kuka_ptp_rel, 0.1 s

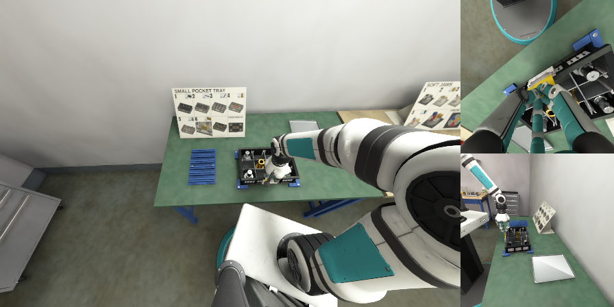R joints -27 2 142 -8 38 11, 350 124 131, 1 -9 -100, 92 39 -2, 1, tips 0 -1 145, 10 -2 148, 6 10 146, -6 11 145, -10 -2 149. Torso joints 717. Base. Camera 6 212 799, 50 19 -85, 35 -94 0

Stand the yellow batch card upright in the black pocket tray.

PTP_REL {A1 0.01, A2 0.57, A3 -0.03, A4 -0.10, A5 -0.53, A6 0.12}
GRIP(16.5)
